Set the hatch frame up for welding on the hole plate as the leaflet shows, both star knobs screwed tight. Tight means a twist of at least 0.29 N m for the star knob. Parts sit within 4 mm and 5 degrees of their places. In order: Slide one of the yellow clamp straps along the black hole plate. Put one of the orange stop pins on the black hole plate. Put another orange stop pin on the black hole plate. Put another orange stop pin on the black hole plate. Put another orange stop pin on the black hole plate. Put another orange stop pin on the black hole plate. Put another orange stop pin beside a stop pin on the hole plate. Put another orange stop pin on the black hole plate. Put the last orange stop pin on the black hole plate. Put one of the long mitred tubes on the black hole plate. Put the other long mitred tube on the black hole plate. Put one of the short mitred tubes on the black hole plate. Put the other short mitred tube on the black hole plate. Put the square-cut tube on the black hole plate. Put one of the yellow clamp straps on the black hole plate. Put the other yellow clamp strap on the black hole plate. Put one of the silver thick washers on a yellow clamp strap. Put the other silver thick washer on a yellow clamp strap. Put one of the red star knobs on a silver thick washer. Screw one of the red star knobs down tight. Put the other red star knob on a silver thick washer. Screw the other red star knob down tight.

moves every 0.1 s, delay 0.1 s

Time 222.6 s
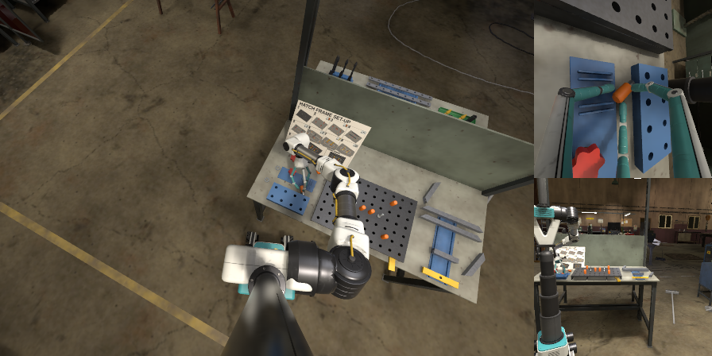C569 R549799349512575435421468448036t500475699i521512699m479512700e575700321

Rt500504500i496498500m504497500
Rt500505500m504498500
Rt500505500i496498500m505498500
Rt500505500i496498500m505498500
Rt500499500i496498500m504497500
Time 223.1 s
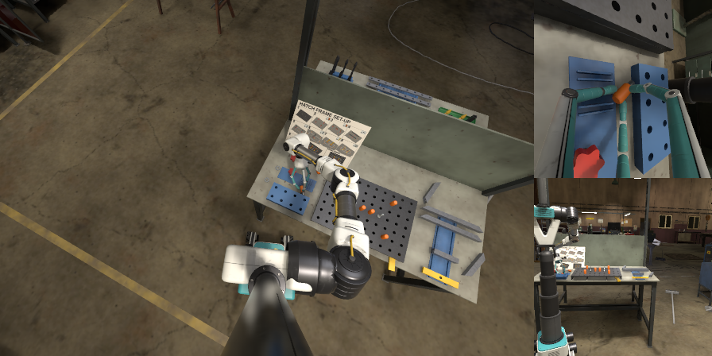C569 R549800349511575435421467448027t500480699i517510699m483510700e574700320

Rt500499500i496498500m500499500
Rt500505499i495497499m506496498
Rt500514496i487492495m515491494
Rt500521493i479488491m524486490
Rt500520493i476486489m525485489
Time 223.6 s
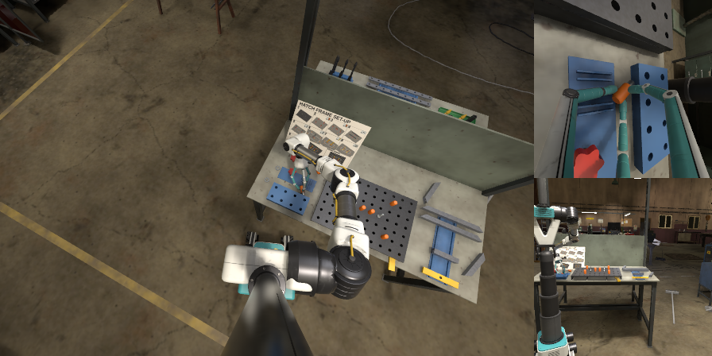C569 R549800348511575435421467448023t500482699i515509700m485509700e574700320

Rm523484489
Rm522482489
Ri478488490
Ri478488491
R499498500
